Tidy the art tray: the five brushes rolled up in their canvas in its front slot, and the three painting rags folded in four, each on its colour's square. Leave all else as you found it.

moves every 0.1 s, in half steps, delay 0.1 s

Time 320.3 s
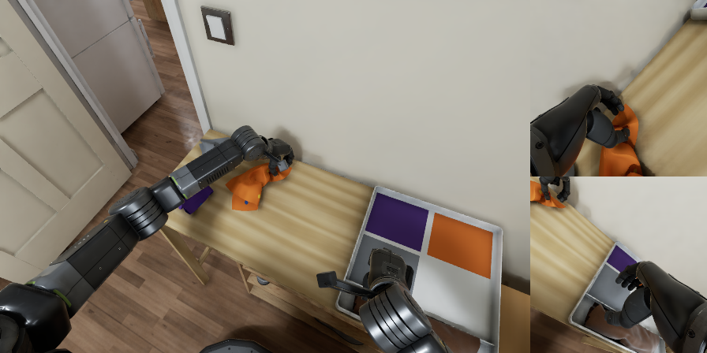C554 R550658294502600504543495590058t515510624i521583625m504583626r488583621l473586609e581631207 L504683389500600501433501426033t515478624i524429625m507429625r490459566l479461560e424637325

L498508501500498500500
hold
L497498499
hold
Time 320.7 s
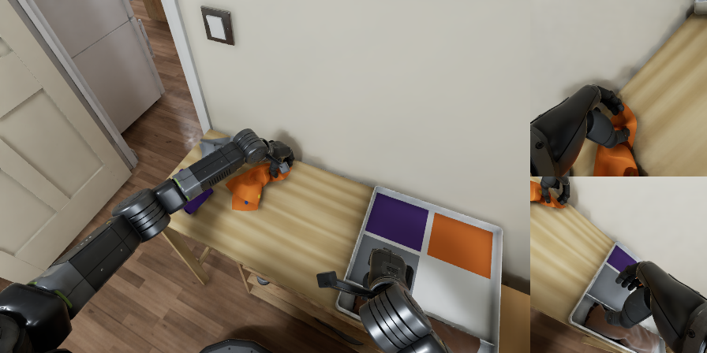C554 R550658294502600504543495590058t515510624i521583625m504583626r488583621l473586609e581631207 L504686390500600501433501425033t515478624i524429625m507429625r490459566l479461560e425638324

hold
L497498499
L497500499
L497502499
L497502499
L499502498
L499502498
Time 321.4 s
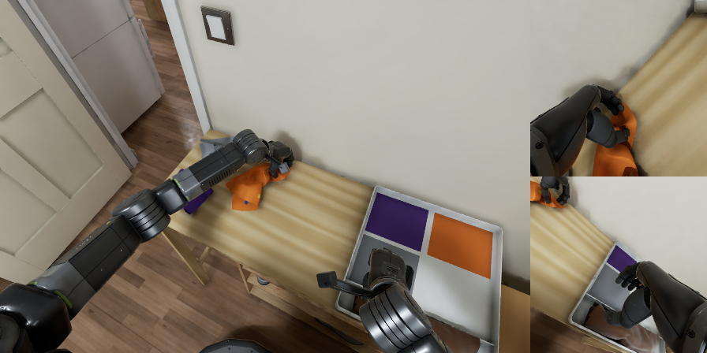C554 R550658294502600504543495590058t515510624i521583625m504583626r488583621l473586609e581631207 L504686390500600501434501425033t515478624i524429625m507429625r490459566l479461560e425638324

L497502499
hold
hold
L497500499t500497500i500502500m500503500
Lt500495500i500504500m500505500
